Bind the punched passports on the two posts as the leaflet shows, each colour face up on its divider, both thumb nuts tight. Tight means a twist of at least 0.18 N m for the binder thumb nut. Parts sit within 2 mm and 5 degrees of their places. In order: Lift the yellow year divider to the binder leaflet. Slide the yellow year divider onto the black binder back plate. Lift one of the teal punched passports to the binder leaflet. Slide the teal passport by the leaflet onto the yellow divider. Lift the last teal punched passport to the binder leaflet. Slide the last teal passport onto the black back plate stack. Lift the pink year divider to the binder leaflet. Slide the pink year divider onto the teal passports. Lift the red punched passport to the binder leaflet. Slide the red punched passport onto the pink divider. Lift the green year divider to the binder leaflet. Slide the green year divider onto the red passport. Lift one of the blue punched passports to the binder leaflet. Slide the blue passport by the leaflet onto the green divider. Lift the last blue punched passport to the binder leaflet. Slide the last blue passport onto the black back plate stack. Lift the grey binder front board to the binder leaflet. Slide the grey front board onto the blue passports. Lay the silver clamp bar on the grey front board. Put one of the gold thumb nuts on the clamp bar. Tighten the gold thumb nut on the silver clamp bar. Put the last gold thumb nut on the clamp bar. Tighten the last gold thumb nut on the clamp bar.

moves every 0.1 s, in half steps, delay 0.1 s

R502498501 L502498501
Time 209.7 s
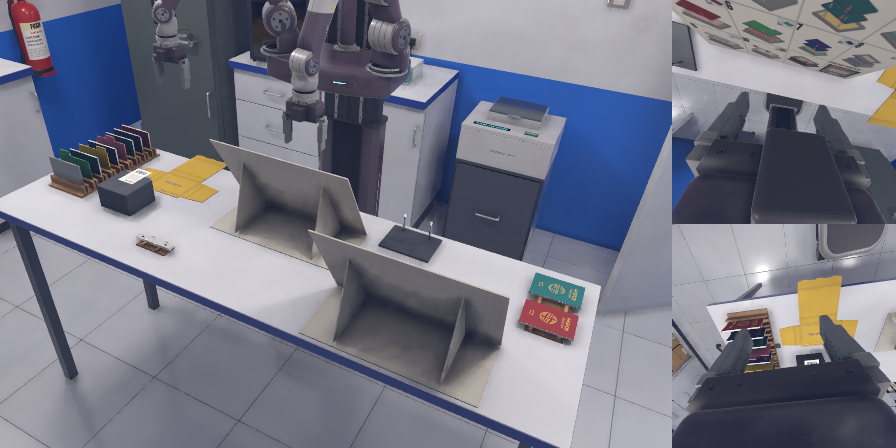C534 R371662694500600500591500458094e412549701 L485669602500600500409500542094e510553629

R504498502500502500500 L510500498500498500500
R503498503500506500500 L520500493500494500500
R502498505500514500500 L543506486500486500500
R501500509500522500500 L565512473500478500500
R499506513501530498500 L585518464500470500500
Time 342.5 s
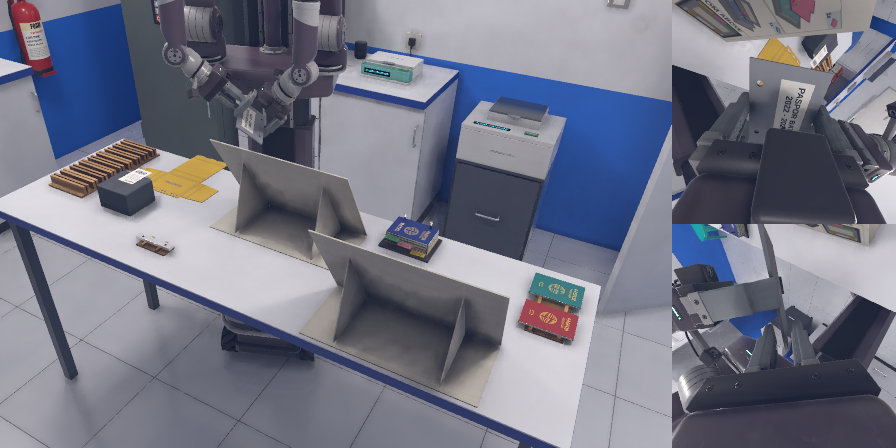C534 R439652630574567509432572515024e398546639 L444662619432572514427434483091e488553625

R454490485496492505500 L507502499
R448510474492484508500 L519506495499498497500
R442532463490478513500 L540510488500494494500
R439548455487474516500 L562514481503488488500
R438554450486472518500 L583520474504484486500
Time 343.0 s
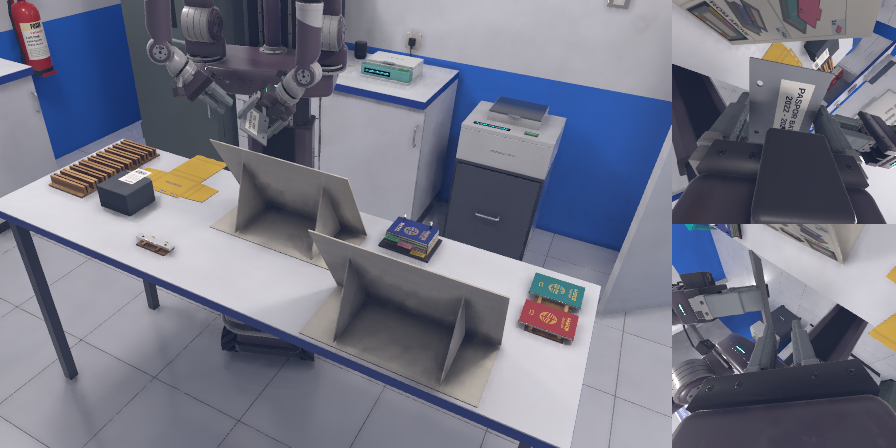C534 R427653624569572513428569503024e392546638 L448663617433573513426435481091e490553624

R440558447485470520500 L595526470504482484500
R442558443483470519522 L602528469504482484500
R443556439483470519500 L604528470503482482500
R445554436483470519500 L604528470503482482500
R445554434483470521500 L601526471503482482500
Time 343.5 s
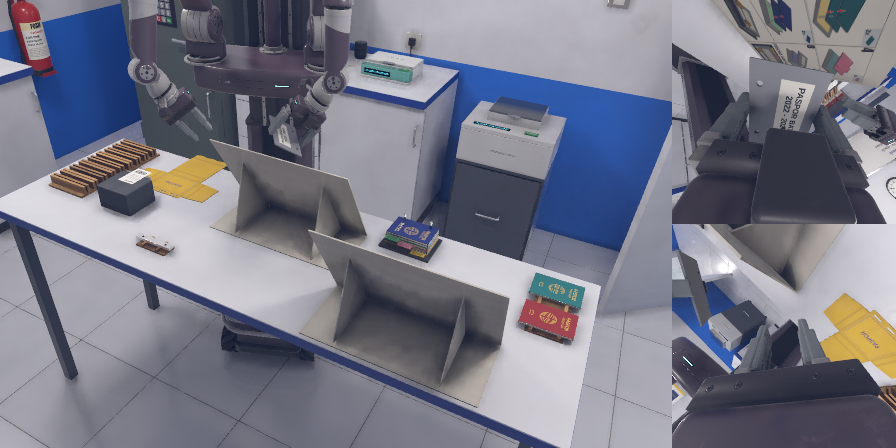C534 R411668609553583519421556475046e388557625 L473669610441580506423445467091e505555620

R446552432483470521500 L602526469503482482500
R447552430483472519500 L604526470505482483500
R449552426483472519500 L604526470505482483500
R453552426483470519500 L601526471504482480500
R461552423483470521500 L600526468504482480500
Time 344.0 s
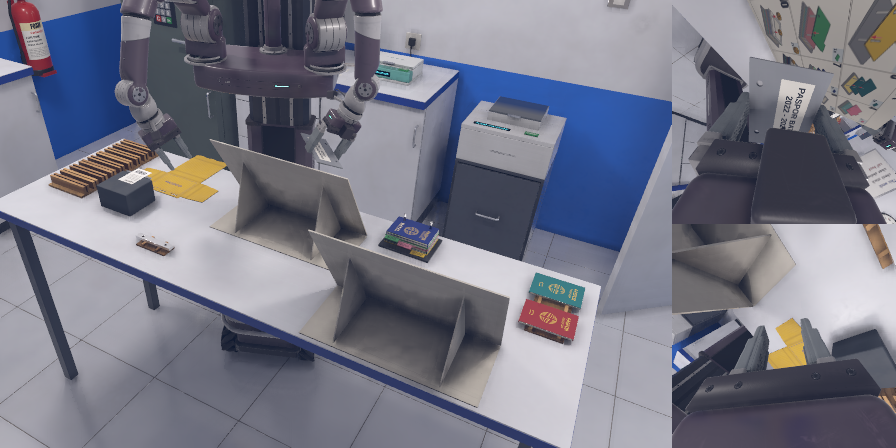C534 R397682591534592518424538447046e386569614 L499676602452588501423458452091e520559618

R471554420483470521500 L601528462504480480500
R478556419483470519500 L597530456504478480500
R480556420481470518500 L593534448504476480500
R482556423481472518500 L590534445505476478500
R483558428482472516500 L589534444505476478500
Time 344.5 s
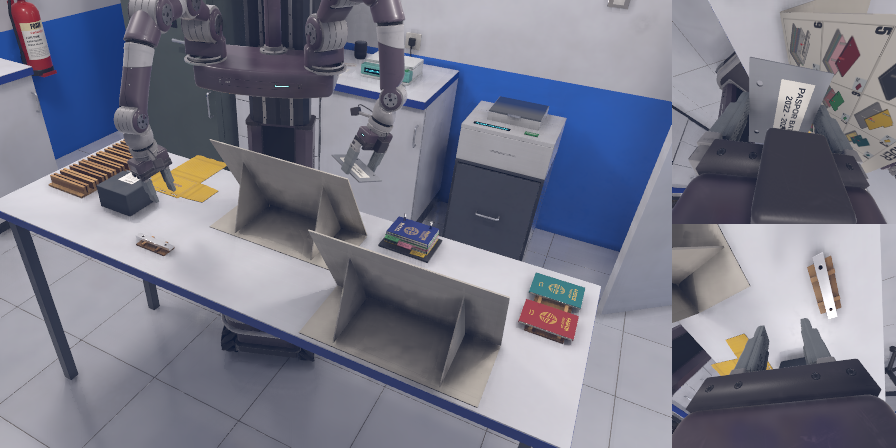C534 R390696570514598511437518424046e389585605 L525685592467594497428473437091e531565614

R486558440485474515500 L587532443503476477500
R487556458487480514500 L588534441503476477500
R493546475489486511500 L588534441504476476500
R498534490493490506500 L587534443506476476500
R500520500495494502500 L580534449503478477500
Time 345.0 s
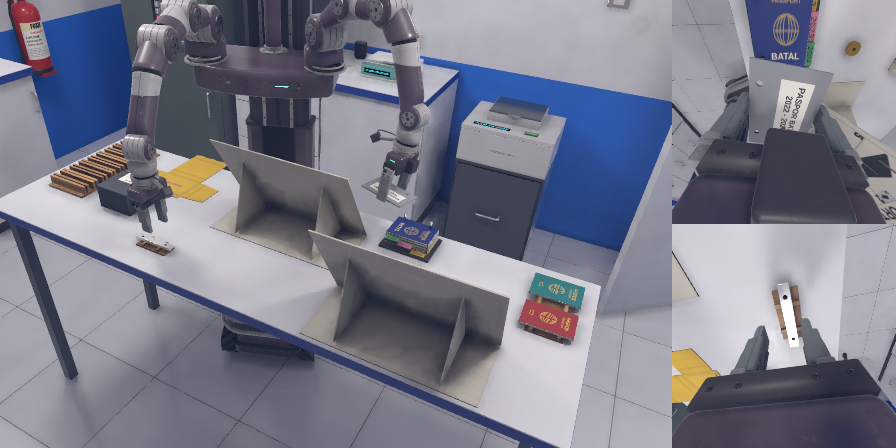C534 R387711556501600502452502412046e392601601 L548694577485599498439489421091e538577607

L569536455501480481500
L549536466502486486500
L527538481499492491500
L511532494498496495500
L503522497
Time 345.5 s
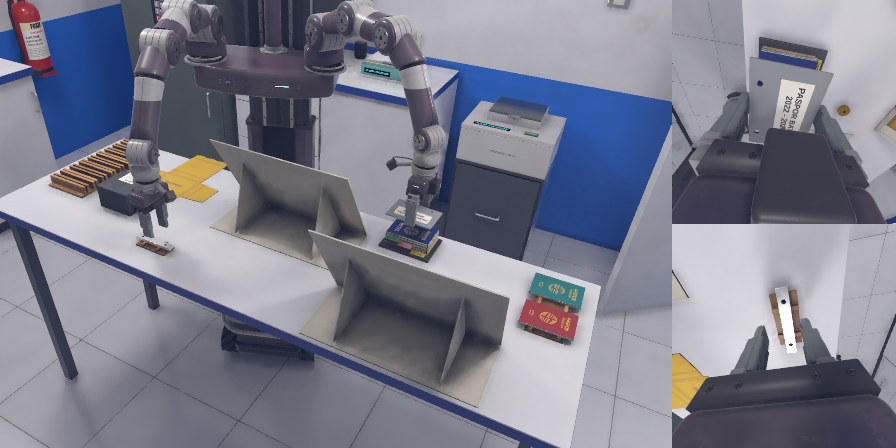C534 R387713555500600500455500411046e393603601 L564704567498600500451499413091e541592602

L498510499
L497502501
hold
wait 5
R497498503 L497496503
hold
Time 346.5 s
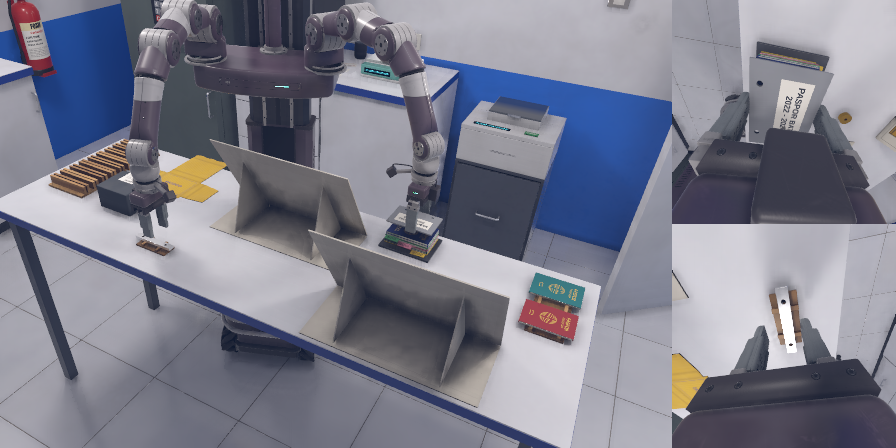C534 R387713555500600500455500411046e393603601 L565708567499600499451499413091e541595602

R497498503
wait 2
L497498501
L497500501
L499502502
L498504504501500498500
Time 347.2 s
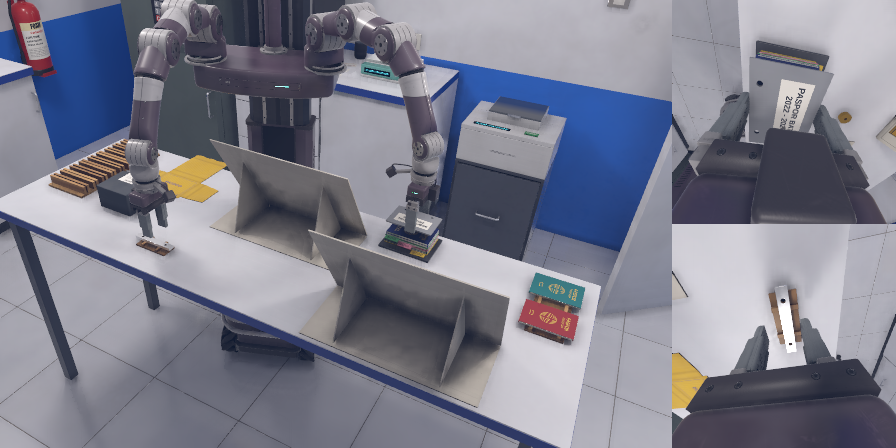C534 R386713556500600500455500411046e393603601 L564708567499600499451499413091e541595602

L498506504
L497508503
L499510502
L499510502
L499508502
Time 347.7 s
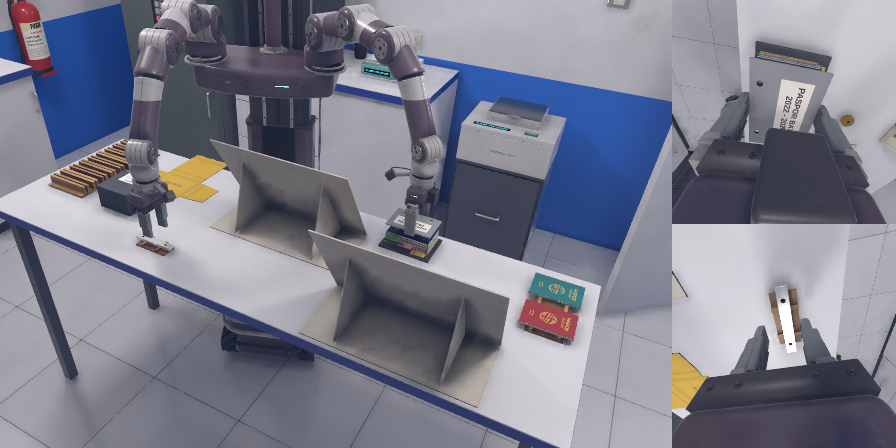C534 R386713556500600500455500411046e393603601 L564711567500600500451500413091e541597601

L497508501500500500500
L497508501
L498506504
L498504504
hold
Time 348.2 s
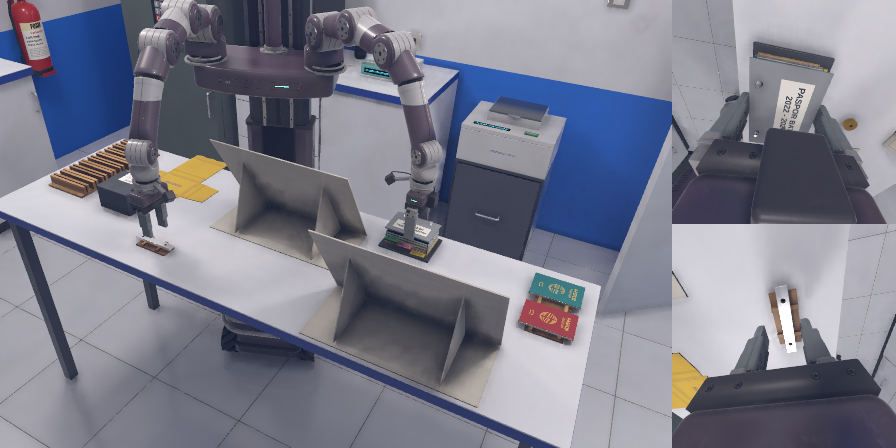C534 R386713556500600500455500411046e393603601 L564714567500600500451500413091e541600601

hold
hold
R492510503500502500500 L499494502
R486522503
R486536503500502500500
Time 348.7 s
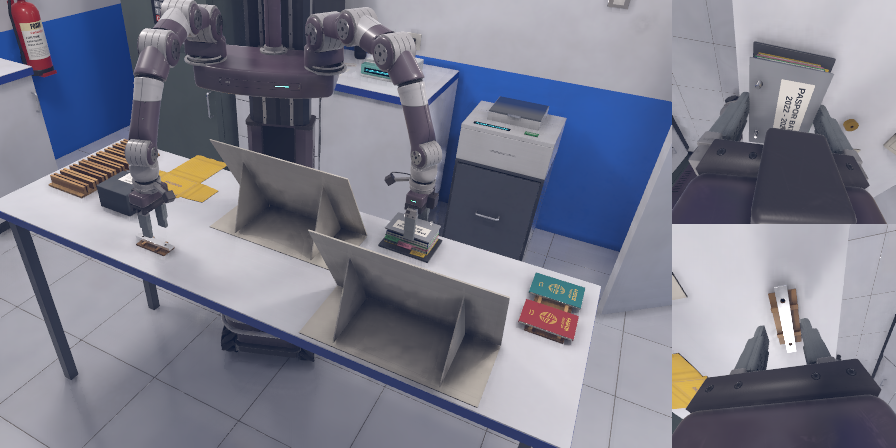C534 R386714556500600500454500411046e392604601 L564714567500600500451500413091e541600601

R490542504 L497502501
R494536504 L499504502
R499522502 L499502502500500500514
R499508502 L498500504
hold
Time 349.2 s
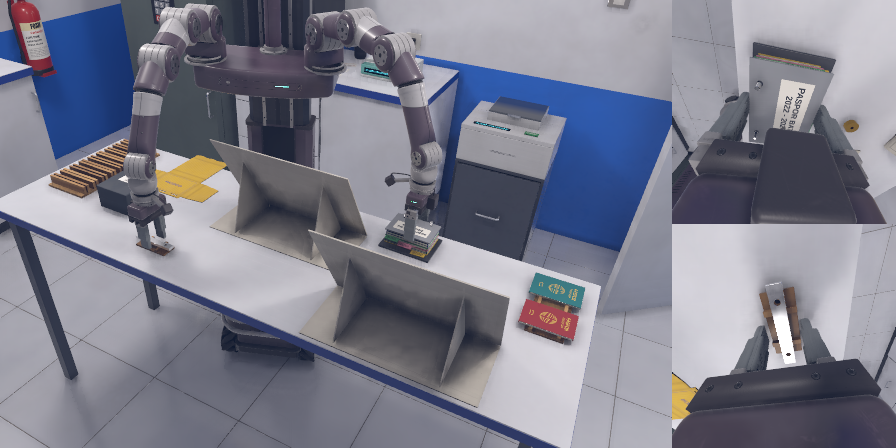C534 R384723556500600501454500411046e391613601 L564715567500600500451500413094e541601601

hold
hold
R499500502500500500460
R499500502500500500460
R499498502500500500475
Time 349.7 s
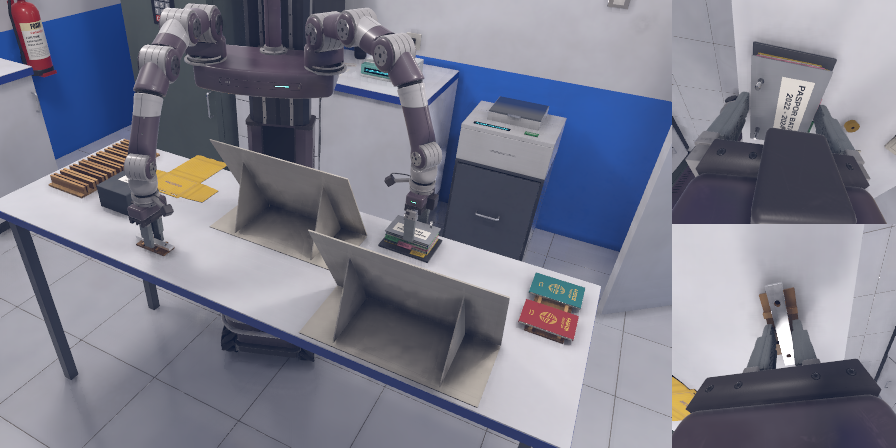C534 R384724556500600500454500411017e391613601 L564715567500600500451500413094e541601601

hold
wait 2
R499492502 L499492502
R499482502 L499484502
R498462504 L499466502
R498440504 L499448502
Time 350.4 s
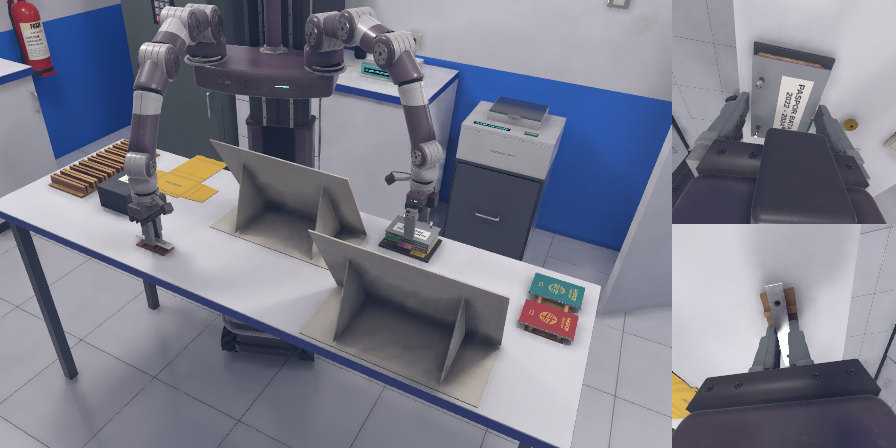C534 R384721556500600500454500411017e391612601 L564713567500600500451500413094e541600601

R498416504 L499428502
R498402504 L497414503
R499394502 L497414503
R499394502 L498424504
R500394500 L499444502
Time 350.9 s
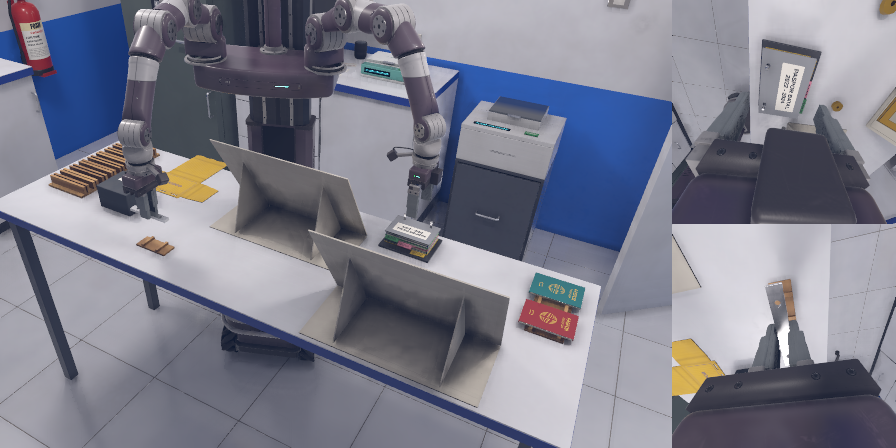C534 R384698556499600499454499411017e391592602 L564694567500600500451500413094e539584604

R499396502 L499464502
R499402502 L499482502
R499412502
R498432504
R498456504
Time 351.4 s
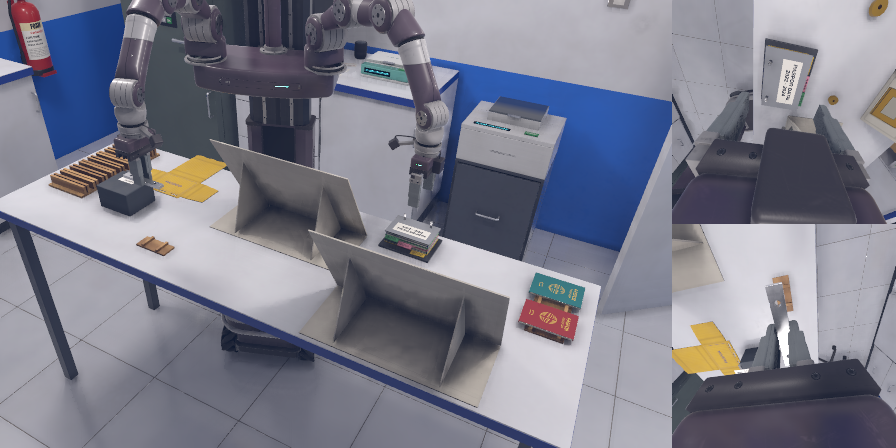C534 R384674556499600500454500411017e393573608 L565687567500600500451500413094e538578605

R499478502
R499492502
hold
hold
hold
B500505500
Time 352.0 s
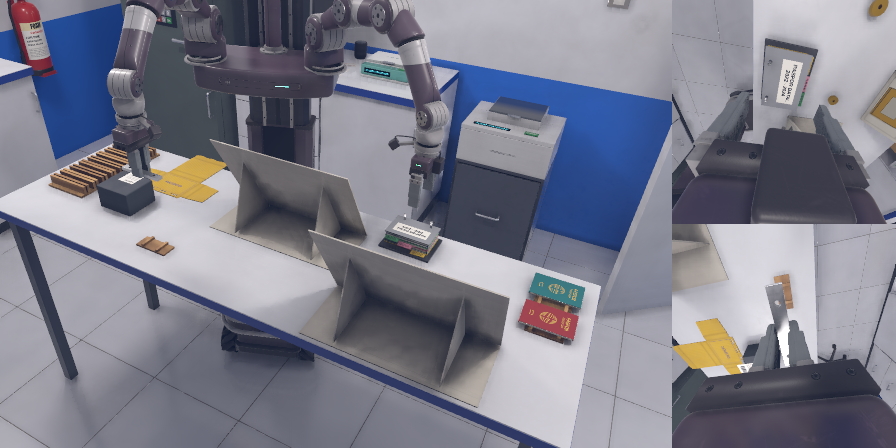C534 R384670556500600500454500411017e393569610 L565688567500600500451500413094e538578605

B501514499
B502524498
L506502500 B503533497
R509496499499500502500 B503542497
B504550497
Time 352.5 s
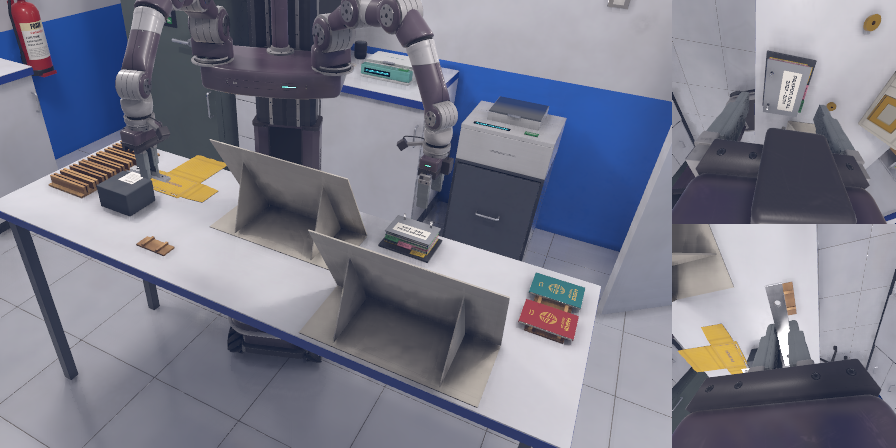C534 R392670554500600500453500412017e401570608 L572687565500600500451500413094e547578603

B504556496
B505561495
B505565495
B505568495
B505568495
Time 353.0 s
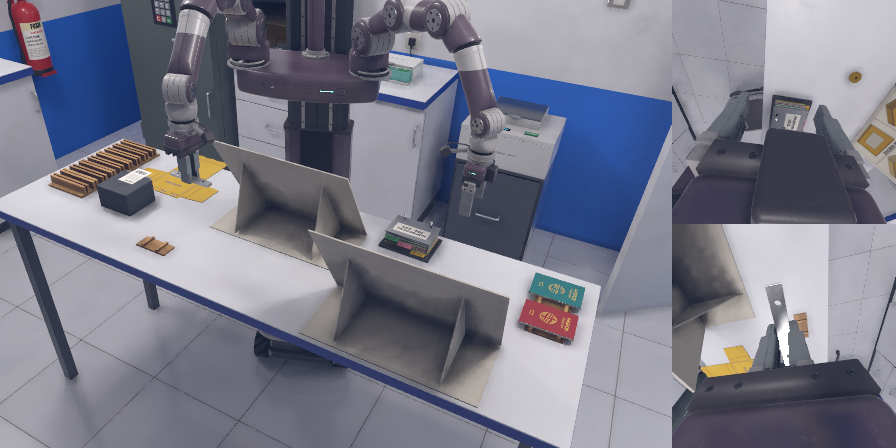C534 R419670549500600500452500412017e430569603 L600687557500600500450500414094e575578596

B506567495
B505564496
B505560496
B504554496
B504548496
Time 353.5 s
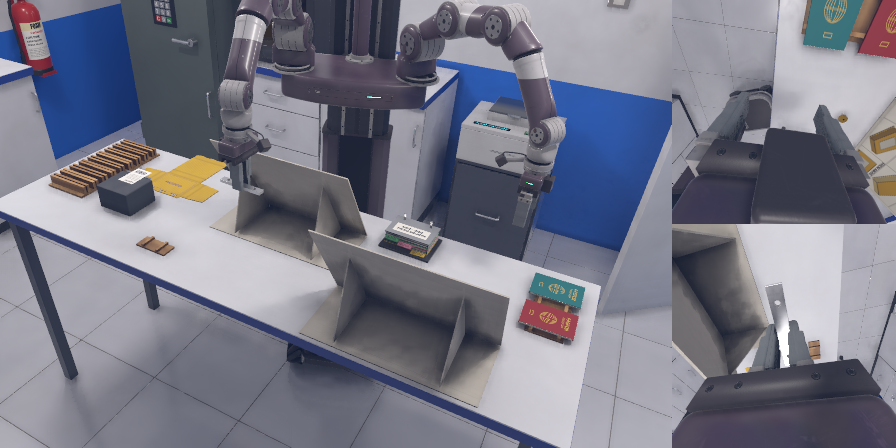C534 R452670542499600500450500413017e462569596 L632688547500600500448500414094e607578586

B503540497
B502531498
B501521499
B501511499
hold
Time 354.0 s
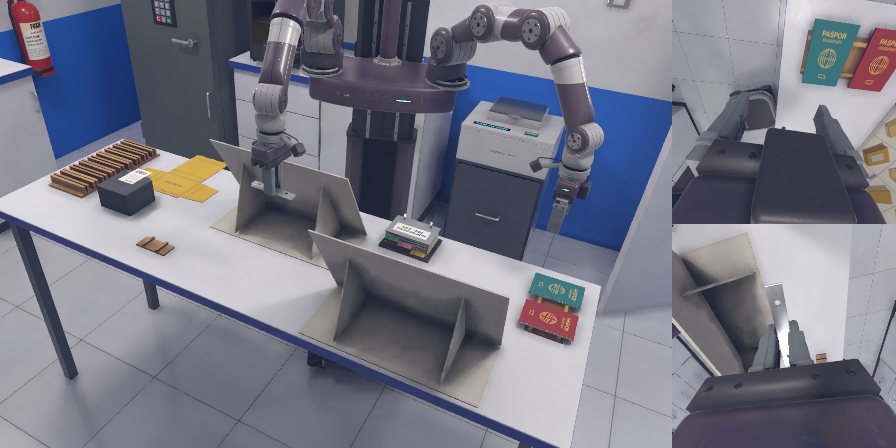C534 R469670539499600500449500414017e480569593 L650688541500600500447500415094e625578581

hold
hold
hold
hold
R501498503
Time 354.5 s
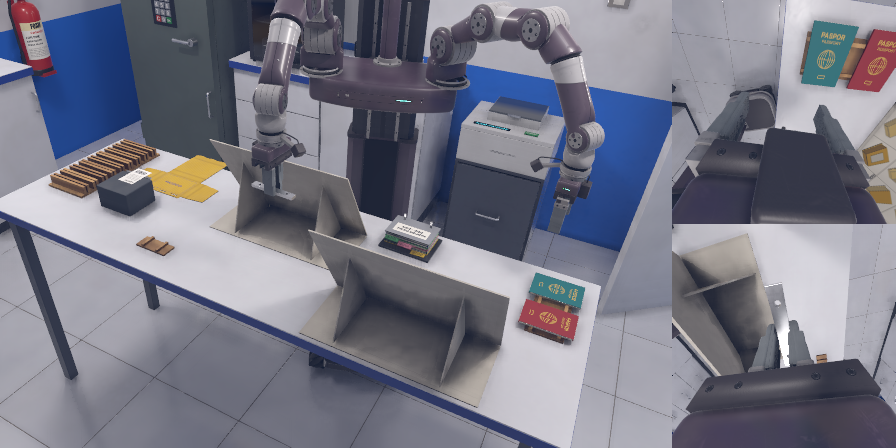C534 R469670539499600500449500414017e481569592 L650687541500600500447500415094e626578581

hold
hold
R507490505
R518480508
R539462514
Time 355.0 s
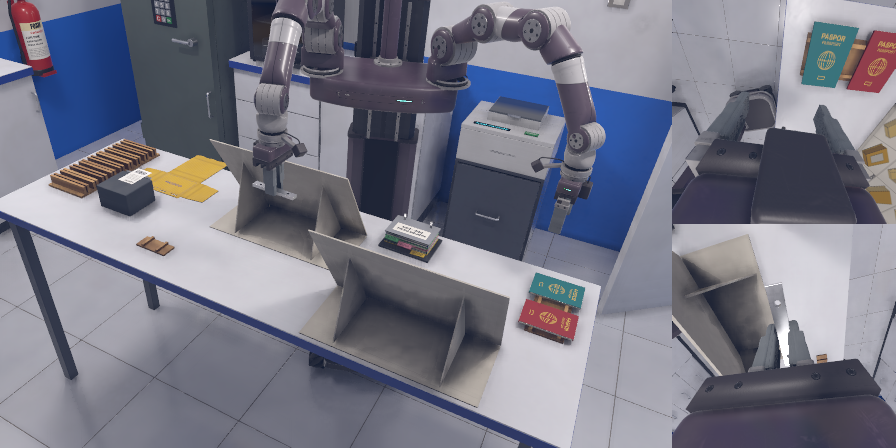C534 R470669539499600500449500414017e481569593 L650687541500600500447500415094e626578581

R558450522
R573438527
R579436529
R583434530
R585438531
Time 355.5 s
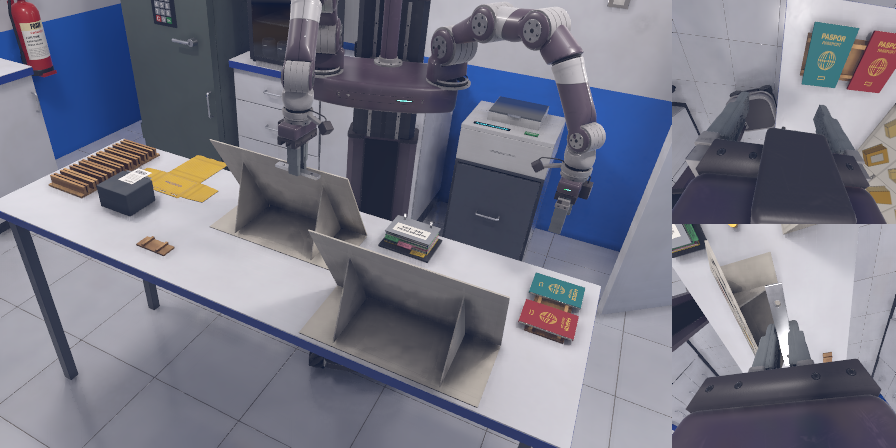C534 R486657544499600499449499414017e490557600 L650687541500600500447500415094e626578581

R586450532501498498500
R591466532
R596486536
R599502537
R601510538
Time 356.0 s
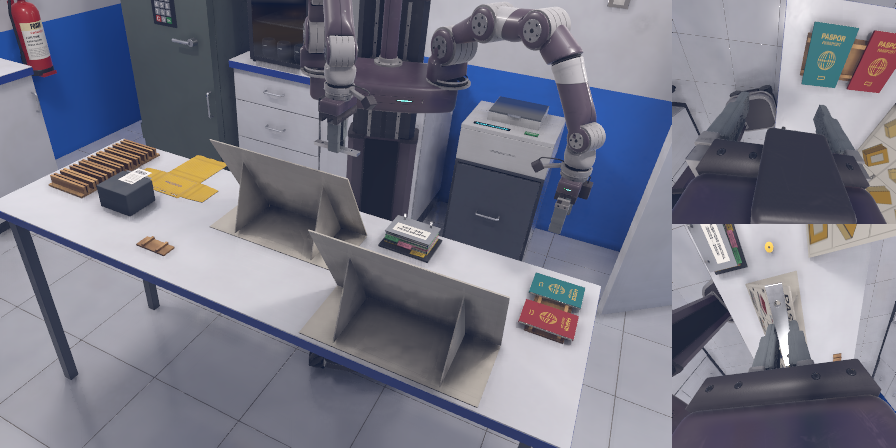C534 R509646552499600499450499413017e502548609 L650687541500600500447500415094e626578581

R600512536
R596520536
R587534535501498498500
R576554530
R565570527
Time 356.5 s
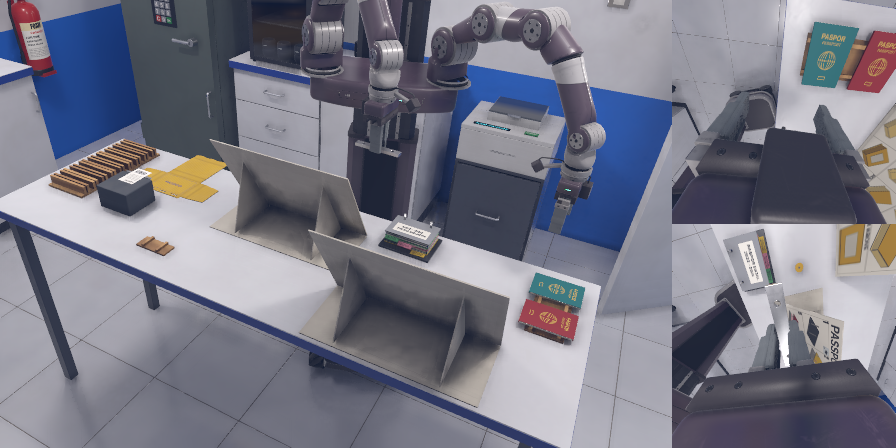C534 R534651561499600500450499413017e514550611 L650687541500600500447500415094e626578581

R556582526
R552590526
R551592528
R551592528
R550594525
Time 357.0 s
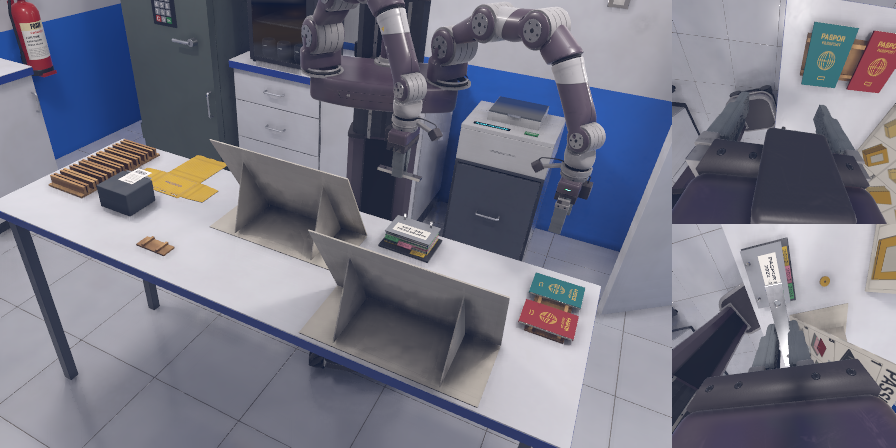C534 R550673568499600500451500413017e527562606 L650687541500600500447500415094e626578581

R551594524499498497500
R549592523
R545588523
R533576518
R525560513
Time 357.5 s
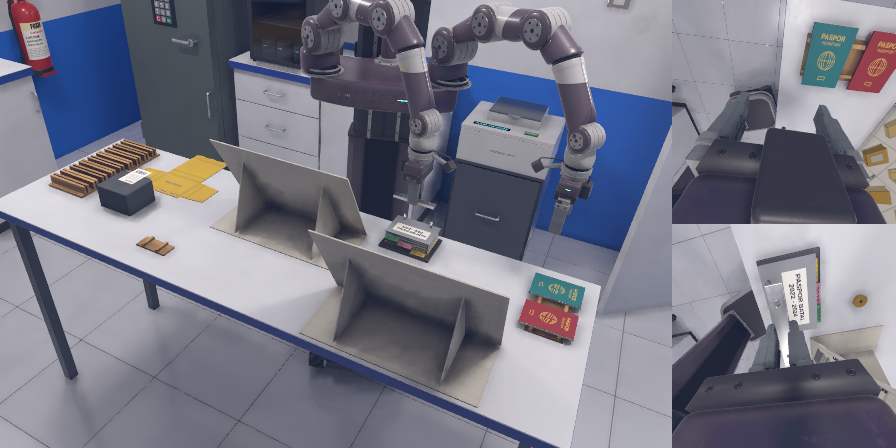C534 R563697574499600500451500413017e539582603 L650687541500600500447500415094e626578581

R512538507
R505520504
R498506504
hold
hold
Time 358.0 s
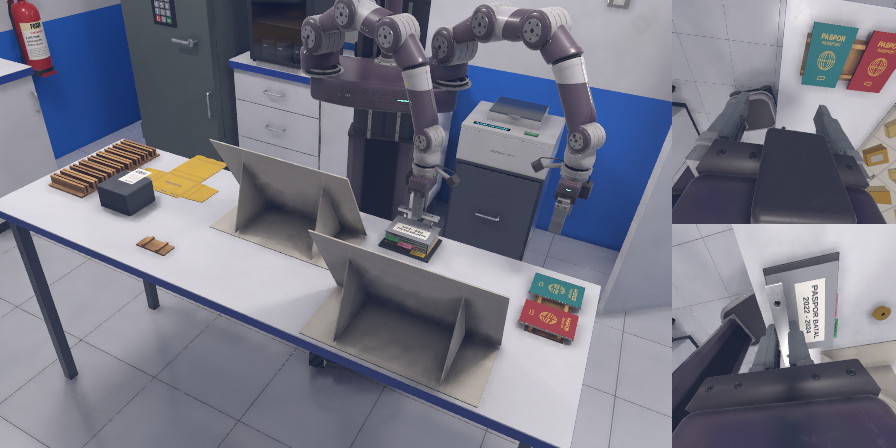C534 R566707575500600500452500413017e542590603 L650687541500600500447500415094e625578581

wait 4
R499500502
R499502502
R501504503
R502508501
R501510503
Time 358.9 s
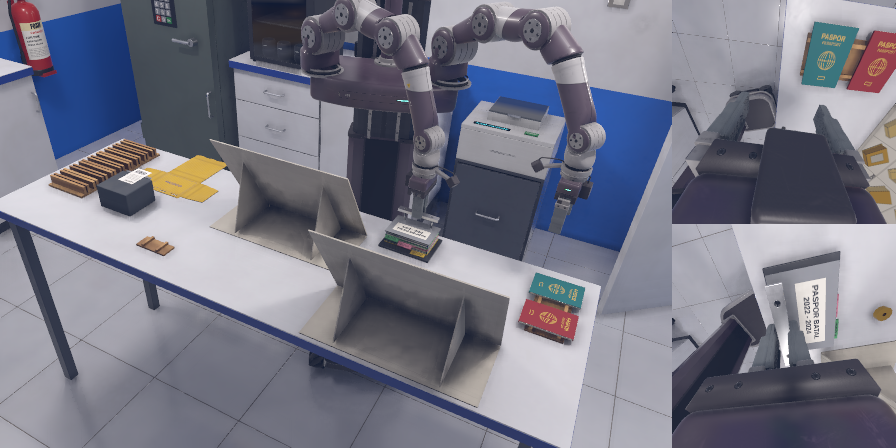C534 R567708575500600500451500413017e543591603 L650687541500600500447500415094e626578581

R499508502
R498508504
R498510504
R499510502
R499510502
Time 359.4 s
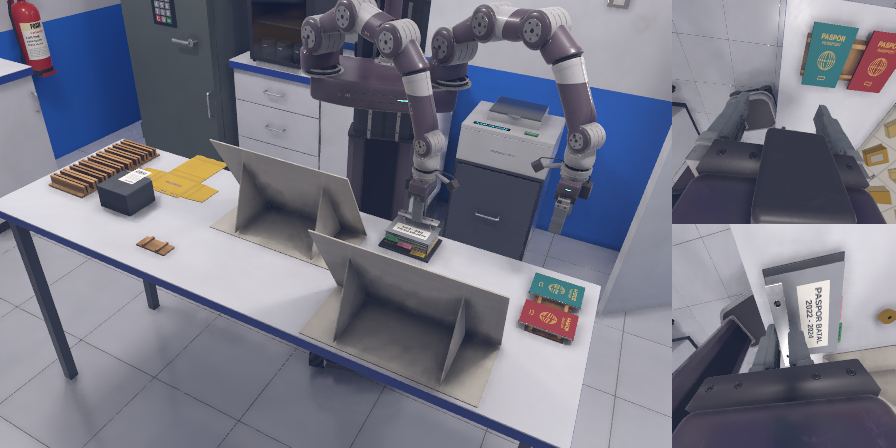C534 R567711575500600500452500413017e543593603 L650687541500600500447500415094e626578581

R499508502
R498508504
R499498502
hold
hold
